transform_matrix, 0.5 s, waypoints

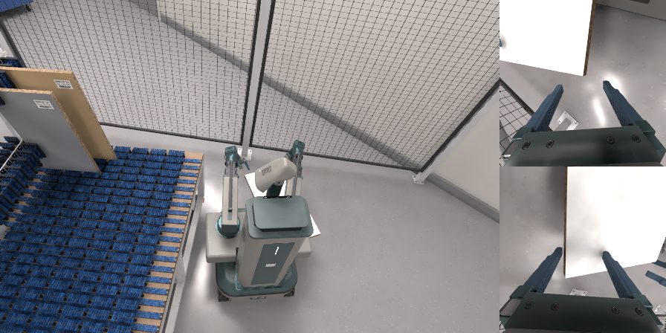R 524 -242 276, -20 34 -92, -24 89 38, 80. L 517 36 277, -3 -40 -92, -45 82 -34, 80. Camera -801 306 2076, 60 -14 -79, -10 -99 10
right matrix: -0.951 -0.237 -0.197 0.524 -0.293 0.893 0.342 -0.242 0.095 0.384 -0.919 0.276; gripper: 0.080
left matrix: -0.893 -0.449 -0.030 0.517 -0.402 0.825 -0.398 0.036 0.204 -0.343 -0.917 0.277; gripper: 0.080

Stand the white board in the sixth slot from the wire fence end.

right matrix: -0.951 -0.236 -0.197 0.524 -0.293 0.892 0.343 -0.242 0.095 0.384 -0.918 0.276
left matrix: -0.970 -0.242 0.001 0.487 -0.218 0.871 -0.441 0.018 0.106 -0.428 -0.898 0.281
